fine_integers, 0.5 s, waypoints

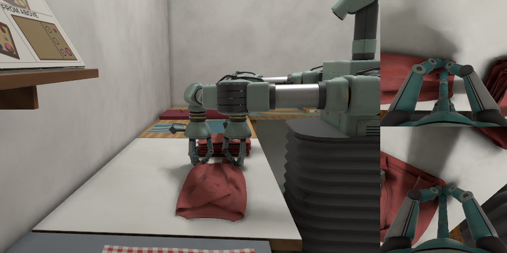R 395 -62 17, 0 0 -100, -100 4 0, 2, tips 0 -11 145, 6 3 147, -9 3 147. L 535 -52 18, 1 0 -100, 54 -84 0, 4, tips 0 6 148, 9 -6 148, -12 -7 145. Base. Camera 419 1055 368, 12 -97 -20, -99 -12 -2
39485,-6215,1669,21734,-22652,-13,159,0,-1064,14529,610,277,14727,-864,269,14675,53466,-5182,1798,-30158,-8785,-116,422,0,582,14781,856,-616,14802,-1204,-707,14452,0,0,0

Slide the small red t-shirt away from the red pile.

39473,-5777,2789,21633,-22730,-31,2344,0,885,13290,-2392,-1349,12183,2023,-1194,12333,53520,-4947,2819,-30229,-8664,-51,2252,0,-1918,13081,-2144,1284,12302,1196,693,12752,-20,104,0
